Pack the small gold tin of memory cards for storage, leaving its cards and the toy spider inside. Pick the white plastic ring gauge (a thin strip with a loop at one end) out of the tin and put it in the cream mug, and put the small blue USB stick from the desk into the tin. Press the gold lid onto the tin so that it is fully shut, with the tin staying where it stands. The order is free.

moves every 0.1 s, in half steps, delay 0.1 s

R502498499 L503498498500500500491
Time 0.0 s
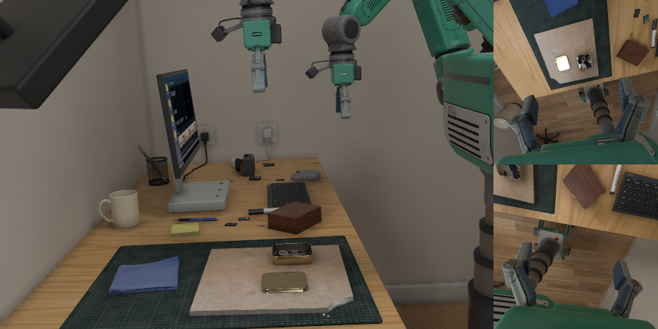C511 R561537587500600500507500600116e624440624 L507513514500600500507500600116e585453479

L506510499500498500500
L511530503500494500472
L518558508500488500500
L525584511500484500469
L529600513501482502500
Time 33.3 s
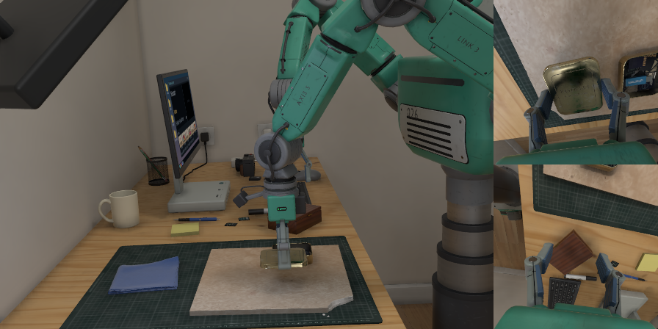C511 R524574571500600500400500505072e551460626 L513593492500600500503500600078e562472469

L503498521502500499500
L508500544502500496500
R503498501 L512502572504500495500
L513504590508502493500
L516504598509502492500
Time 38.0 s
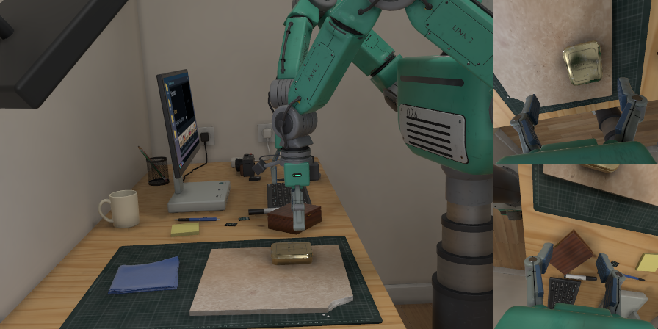C511 R524574571500600500400500505072e551460626 L525580515499600500505500600114e573460480

L532446451
L522464466
L510484482
L504494495
hold
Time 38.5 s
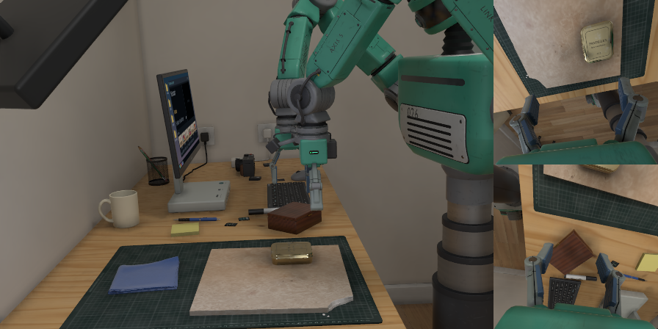C511 R524574571500600500400500505072e551460626 L531570506500600500505500600114e579455472

hold
hold
hold
hold
hold
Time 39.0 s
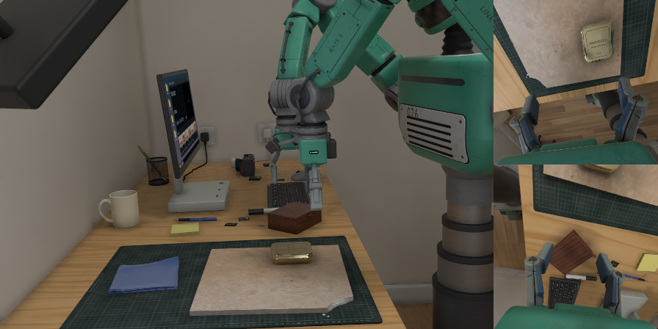C511 R524574571500600500400500505072e551460626 L531570506500600499505501600114e579455472

hold
hold
hold
hold
hold
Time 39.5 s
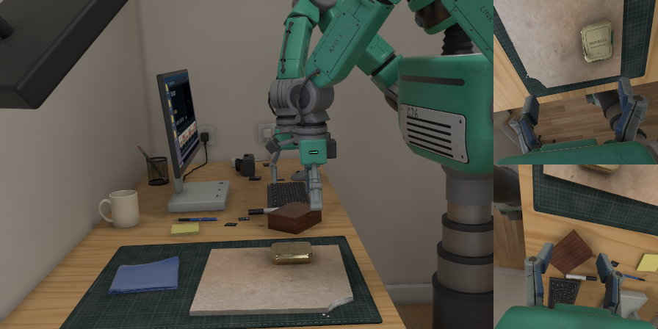C511 R524574571500600500400500505072e551460626 L531570506500600499505501600114e579455472

done
